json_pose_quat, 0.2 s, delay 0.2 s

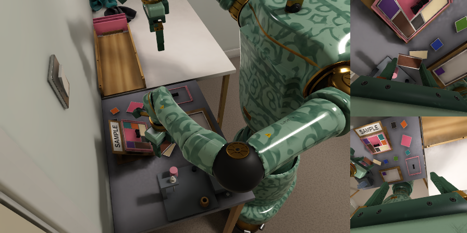R 433 -196 320, 0 0 -100, 0 -100 0, 110. L 489 63 72, 1 0 -100, -81 -58 -1, 58. Base. Camera 547 514 746, -14 -64 -76, -96 27 -5
{"right": {"position": [0.433, -0.196, 0.320], "rotation": [0.000, -1.000, 0.000, 0.001], "gripper": 0.110}, "left": {"position": [0.489, 0.063, 0.072], "rotation": [0.003, -0.890, 0.456, -0.003], "gripper": 0.058}, "base": [0.000, 0.000, 0.000]}

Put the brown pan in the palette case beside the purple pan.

{"left": {"position": [0.404, 0.040, 0.072], "rotation": [0.000, -0.806, 0.592, 0.001], "gripper": 0.048}}
